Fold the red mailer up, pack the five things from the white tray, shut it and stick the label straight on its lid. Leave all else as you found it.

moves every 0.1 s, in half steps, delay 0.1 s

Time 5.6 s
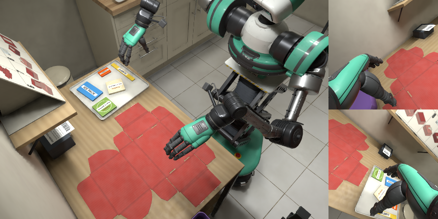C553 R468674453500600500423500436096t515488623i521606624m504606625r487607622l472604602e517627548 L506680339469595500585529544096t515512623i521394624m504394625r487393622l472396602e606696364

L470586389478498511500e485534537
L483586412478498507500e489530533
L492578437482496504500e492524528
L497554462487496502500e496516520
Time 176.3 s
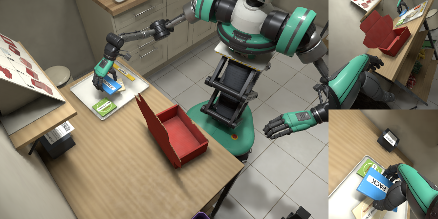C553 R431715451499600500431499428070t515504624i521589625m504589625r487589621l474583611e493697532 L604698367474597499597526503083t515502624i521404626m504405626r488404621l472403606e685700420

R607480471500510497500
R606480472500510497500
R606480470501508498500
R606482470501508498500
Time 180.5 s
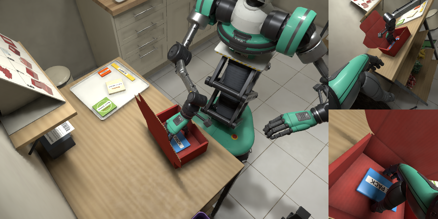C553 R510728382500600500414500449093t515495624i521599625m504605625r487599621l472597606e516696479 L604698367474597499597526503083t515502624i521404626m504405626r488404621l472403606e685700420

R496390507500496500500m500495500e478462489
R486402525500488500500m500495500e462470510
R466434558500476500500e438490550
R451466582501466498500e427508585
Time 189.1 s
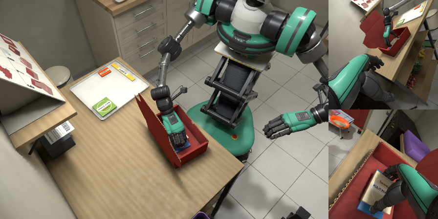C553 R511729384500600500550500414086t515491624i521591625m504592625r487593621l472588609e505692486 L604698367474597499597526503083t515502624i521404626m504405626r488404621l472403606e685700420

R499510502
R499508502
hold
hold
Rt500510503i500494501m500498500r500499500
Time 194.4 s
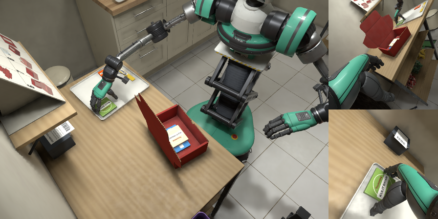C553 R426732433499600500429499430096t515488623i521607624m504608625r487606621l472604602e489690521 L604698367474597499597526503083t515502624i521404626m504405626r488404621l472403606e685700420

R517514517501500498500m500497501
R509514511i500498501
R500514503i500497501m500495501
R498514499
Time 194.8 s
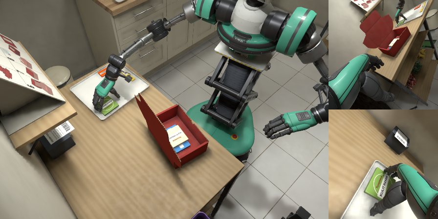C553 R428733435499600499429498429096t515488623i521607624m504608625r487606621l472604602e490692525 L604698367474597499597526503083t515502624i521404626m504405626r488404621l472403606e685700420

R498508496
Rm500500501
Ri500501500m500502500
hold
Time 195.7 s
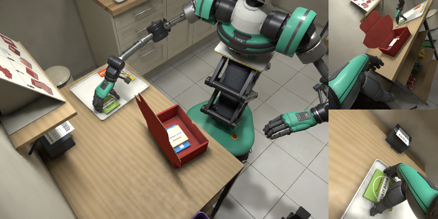C553 R427734435500600500429500430096t515489623i521604625m504605625r487605622l472603603e490692524 L604698367474597499597526503083t515502624i521404626m504405626r488404621l472403606e685700420

Ri500489500m500488500r500489500
Rt500506500i500505498m500495500r500495500l500497502
Rt500506501i500502500m500499500r500499500l500498501
Rt499512502i500497502m500498501r500498500l500497501
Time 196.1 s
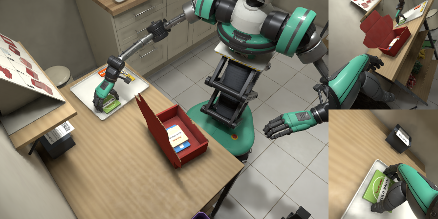C553 R427734435500600500429500429089t516495624i521600625m504597625r487597621l472597606e490692524 L604698367474597499597526503083t515502624i521404626m504405626r488404621l472403606e685700420

Rt499518502i500490502m500495501r500497501
Rt499520501i500491501m500494500r500496501
Rt499519501
R499502502
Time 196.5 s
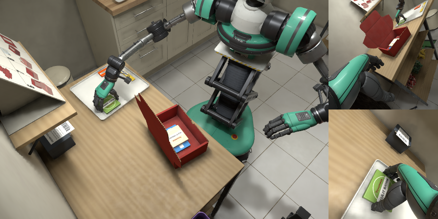C553 R427734435500600500429500429085t516497624i521597626m504597625r487597622l472594607e490692524 L604698367474597499597526503083t515502624i521404626m504405626r488404621l472403606e685700420

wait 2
R500496500
R500488500
R500460500
R500420500
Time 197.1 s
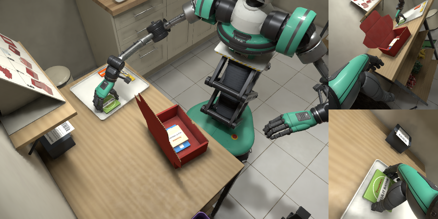C553 R427732435500600500429500429085t516497624i521597626m504598625r487597622l472594607e489691524 L604698367474597499597526503083t515502624i521404626m504405626r488404621l472403606e685700420

R501418498e486470498
R501456498
Rt498518501r501496500
hold
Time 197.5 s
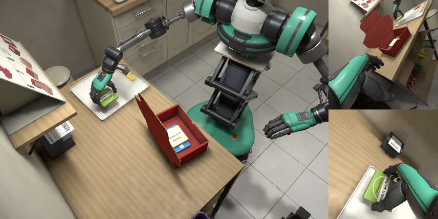C553 R427720435500600500429500430085t516497624i521597626m504598625r487597622l472594607e487687524 L604698367474597499597526503083t515502624i521404626m504405626r488404621l472403606e685700420

hold
R544486501500482500500
R591474502500464500500
R608470503500458500500
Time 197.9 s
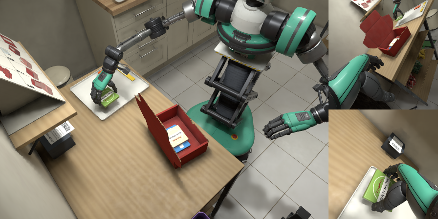C553 R434718435500600500436500423085t515497624i521597626m504598625r488598621l472594607e488688529 L604698367475597499597525503083t515502624i521404626m504405626r488404621l472403606e685700420

R609470502500458500500
R608470501501458498500
R608472501501458498500
R608472498500458497500
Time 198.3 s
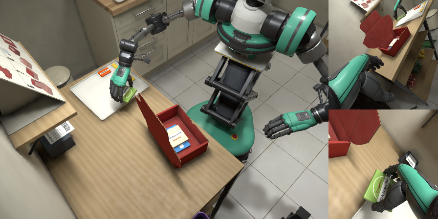C553 R458712435499600500462500407085t515497624i521597626m504598625r488598621l472594607e488687537 L604698367474597499597526503083t515502624i521404626m504405626r488404621l472403606e685700420

R607474492500458497500
R600478470501458498500
R590484445501456498500
R575490422500456497500
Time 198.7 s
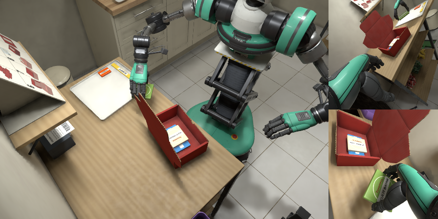C553 R480707431499600500493500400085t515497624i521597626m504598625r488598621l472594607e488689531 L604698367474597499597526503083t515502624i521404626m504405626r488404621l472403606e685700420

R564496410500458497500
R560498406498460499500
R560498406498460499500
R560498406500458500500
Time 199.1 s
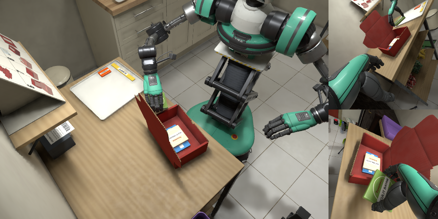C553 R492707414500600500521500402085t515497624i521597626m504598625r488598621l472594607e490690514 L604698367475597499597525503083t515502624i521404626m504405626r488404621l472403606e685700420

R558498408499460502500
R558506408497472500500
R555520415498484499500
R538554440
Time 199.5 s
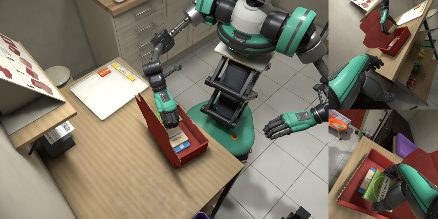C553 R505707393500600501548501412085t515497624i521597626m504598625r488598621l472594607e498686491 L604698367475597499597525503083t515502624i521404626m504405626r488404621l472403606e685700420

R519584469
R504584490
R500564500e505520510
R499540502
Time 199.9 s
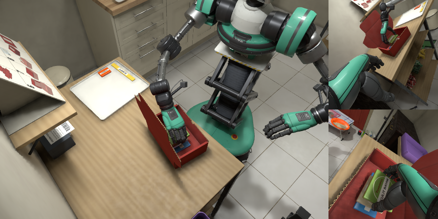C553 R511722384500600501550501414085t515497624i521597626m504598625r488598621l472594607e504689485 L604698367474597499597526503083t515502624i521404626m504405626r488404621l472403606e685700420

R499522502
R499510502
hold
hold
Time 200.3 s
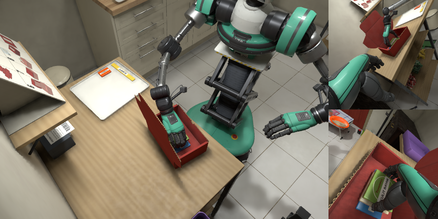C553 R510728384500600500550500413085t515497624i521597626m504598625r488598621l472594607e505691486 L604698367474597499597526503083t515502624i521404626m504405626r488404621l472403606e685700420

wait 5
Rt500509501i499496501m500497501r500497501
Rt501500500i500499500m500499500r500499500
Rt500499500i500501500m500501500r500501500l500501500
Rt500499500i500502500m500502500r500502500
Rt499499501m500503500r500503500
Rt500498500i500503500m500503500r500503500l500503499
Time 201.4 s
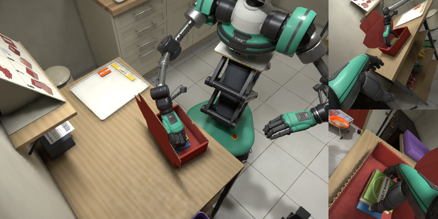C553 R510728384500600500550500413090t515495624i521599625m504599625r488599621l472595607e504691486 L604698367474597499597526503083t515502624i521404626m504405626r488404621l472403606e685700420

Rt500493499i500507498m500507500r500506500l500508496
Ri500505499l500509495
Rt500496499r500504500l500507496
Rr500502500
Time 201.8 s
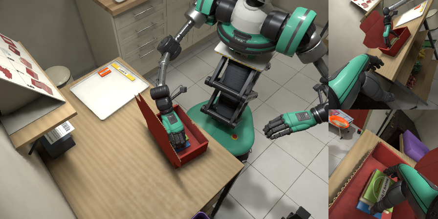C553 R510728384500600500550500413096t515489623i521604625m504606625r488605621l472602604e504691486 L604698367474597499597526503083t515502624i521404626m504405626r488404621l472403606e685700420

Rl500502499
hold
R499474502
R499428502
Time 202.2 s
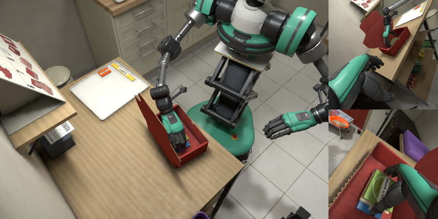C553 R510727384500600501550500413096t515488623i521606624m504607625r488607621l472604602e504691486 L604698367474597499597526503083t515502624i521404626m504405626r488404621l472403606e685700420

R491404513
R477410539
R462438562500506500500
R448472582500518500500
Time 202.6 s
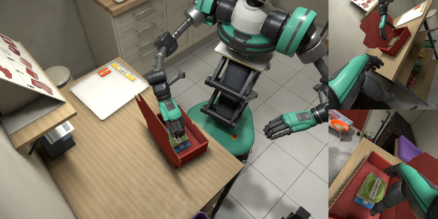C553 R506708392500600500548500412096t515488623i521606624m504607625r488607621l472604602e498686491 L604698367474597499597526503083t515502624i521404626m504405626r488404621l472403606e685700420

R442494592500528500500
R441502597501532498500
R441502597503532500500
R442502595503532500500e474498604
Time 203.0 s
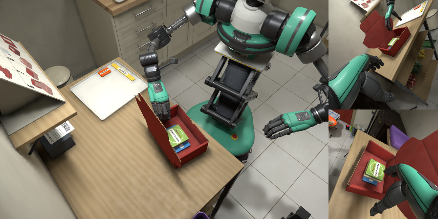C553 R493707412500600499527500404096t515488623i521606624m504607625r488607621l472604602e491690513 L604698367474597499597526503083t515502624i521404626m504405626r488404621l472403606e685700420

R440502594500532500500
R439504595500532500500
R439504592503532500500
R434506589503532500500
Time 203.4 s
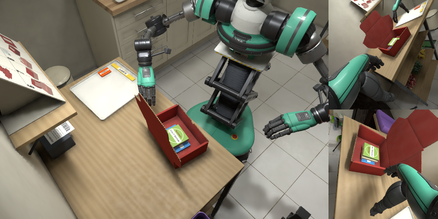C553 R480708433500600499503499400096t515488623i521606624m504607625r488607621l472604602e488687536 L604698367474597499597526503083t515502624i521404626m504405626r488404621l472403606e685700420

R427508582502532501500
R422512575500530500500
R419514573501530498500
R418514574503532500500
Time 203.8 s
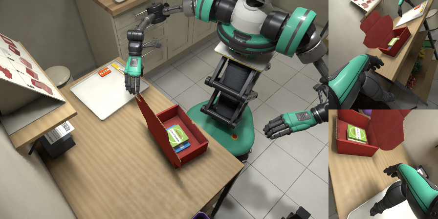C553 R463711450500600500479500402096t515488623i521606624m504607625r488607621l472604602e489680554 L604698367474597499597526503083t515502624i521404626m504405626r488404621l472403606e685700420

R419514573502532501500
R419514573499532502500
R420514571500532500500
R419514570502530501500
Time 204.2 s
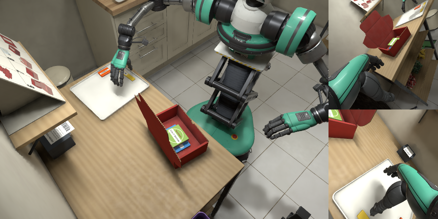C553 R445714466501600500456500410096t515488623i521606624m504607625r488607621l472604602e491666565 L604698367474597499597526503083t515502624i521404626m504405626r488404621l472403606e685700420

R419514570502530501500
R417512571500532500500e505426507
R417514571500532500500e503456503
R419514573500532503500e503484500
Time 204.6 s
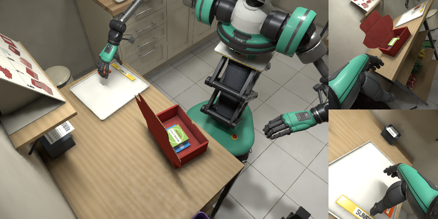C553 R429717480501600500438500421096t515488623i521606624m504607625r488607621l472604602e492654567 L604698367474597499597526503083t515502624i521404626m504405626r488404621l472403606e685700420

R428516565502528501500
R444508549502522501500
R467508532500514500500
R485502514
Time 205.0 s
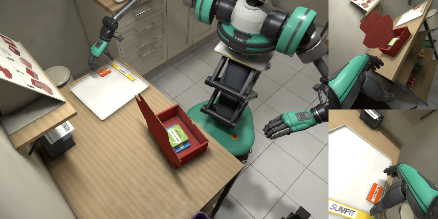C553 R415720493500600500424500434096t515488623i521606624m504607625r488607621l472604602e492654567 L604698367474597499597526503083t515502624i521404626m504405626r488404621l472403606e685700420

R497500503
R501500498502500501500
hold
hold
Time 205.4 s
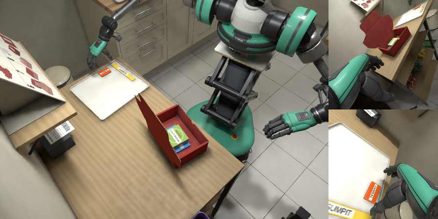C553 R414720494500600500424500435096t515488623i521606624m504607625r488607621l472604602e492655567 L604698367474597499597526503083t515502624i521404626m504405626r488404621l472403606e685700420

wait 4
R501498498
hold
hold
hold
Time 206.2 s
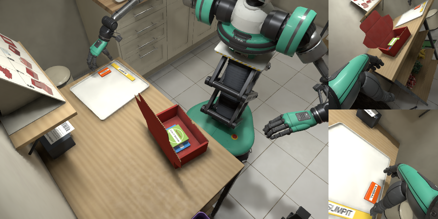C553 R415720493500600500424500435096t515488623i521606624m504607625r488607621l472604602e492655567 L604698367474597499597526503083t515502624i521404626m504405626r488404621l472403606e685700420

R507522501t500505501i500496501m500494500r500494500l500496502
R513544503500498500500t500511501i500490501m500489500r500488500l500492504
R510552504m500487500r500488500
R502546501t500506500i500495500m500495500r500495500l500497502
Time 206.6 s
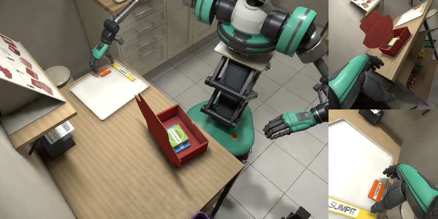C553 R416726494500600500424500435088t515496624i521598625m504598625r488598621l472599605e492655567 L604698367474597499597526503083t515502624i521404626m504405626r488404621l472403606e685700420

R500538500i500498500r500496500l500499501
R500526500t500507501i500496501m500498501r500498500l500497502
R500514500t500503500i500497500m500497500l500501500
Rt500504500m500499500l500498501
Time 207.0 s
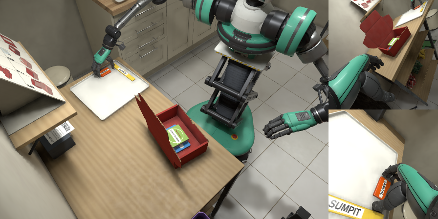C553 R417734494500600500424500435077t515502625i521593626m504594626r488593621l472595607e492661567 L604698367474597499597526503083t515502624i521404626m504405626r488404621l472403606e685700420

Rt500508500i500496500m500498500l500498501
Rt500499500i500499500m500499500
Rt500501500i500498500m500497500r500497500l500498501
Rt500503500i500493500m500493500r500491500l500493502
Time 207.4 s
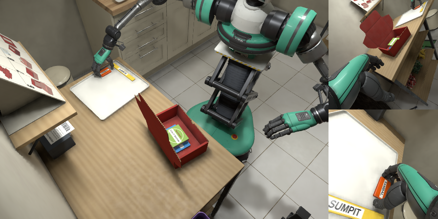C553 R416734494500600500424500435071t515506625i521590626m504592625r488593621l472594608e492662567 L604698367474597499597526503083t515502624i521404626m504405626r488404621l472403606e685700420

Rt500504500i500490500m500489500r500489500l500489502
Rt500504500i500496500m500495500r500495500l500494501
Rt500499500i500501500r500496500l500496500
Rt500506500i500498500r500497500l500498500
Rt500508500i500496500m500499500
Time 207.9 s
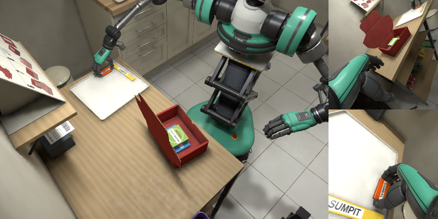C553 R416734494500600500424500435063t515507625i521585626m504585626r488582621l473583610e492662567 L604698367474597499597526503083t515502624i521404626m504405626r488404621l472403606e685700420

Rm500498500r500498500l500499500
Ri500496500m500497500r500498500l500498500
R500498500
R500492500i500496500r500499500
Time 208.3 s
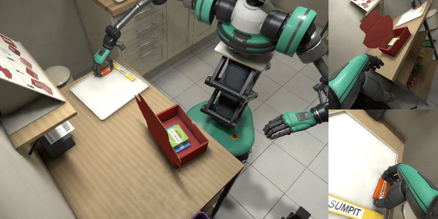C553 R416734494500600500424500435060t515509625i521584626m504584626r488580621l473581610e492662567 L604698367474597499597526503083t515502624i521404626m504405626r488404621l472403606e685700420

R500478500t500507499m500497499r500499500l500499500
R500462500t500507499i500495499m500496499r500501500l500502500
R501440498t500498500i501500500m500498500r500502500
R503430500i500501500
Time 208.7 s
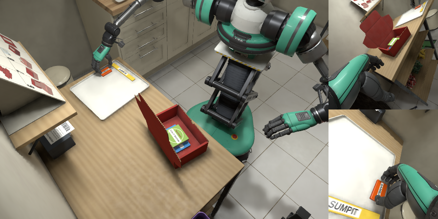C553 R416726494500600500424500435047t515517624i521578625m504580625r488580621l473582610e492654567 L604698367474597499597526503083t515502624i521404626m504405626r488404621l472403606e685700420

R501452498
R500482500t500499500i500501500
hold
hold
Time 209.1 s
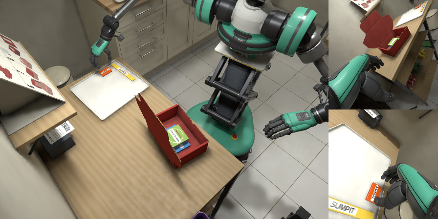C553 R416720494500600500424500435052t515513624i521580625m504580625r488581621l473582610e493649567 L604698367474597499597526503083t515502624i521404626m504405626r488404621l472403606e685700420

hold
hold
R505534504500498500500t500494500i500505500m500506500r500505500l500506500
R506566508500496500500t500489500i500511500m500511500r500511500l500510499
R502568507m500510500
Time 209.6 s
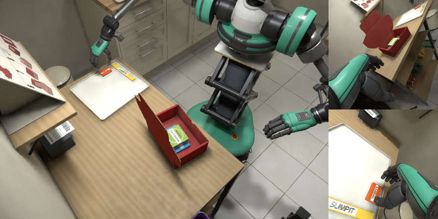C553 R417722494500600500425500434054t515512624i521581625m504581625r488582621l473585610e492651567 L604698367474597499597526503083t515502624i521404626m504405626r488404621l472403606e685700420

R500548503l500504499
R502528501
R500512500
hold
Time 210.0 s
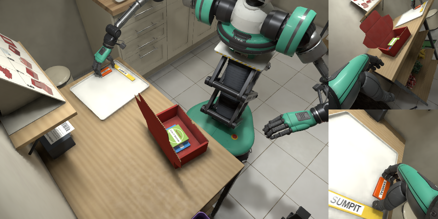C553 R417733495500600500425500433073t515503624i521591625m504591625r488591621l473592608e492658567 L604698367474597499597526503083t515502624i521404626m504405626r488404621l472403606e685700420

hold
hold
Rt500506500i500494500m500494500r500494500l500492501
Ri500489500m500489500r500489500
Ri500495500m500495500r500495500l500493501
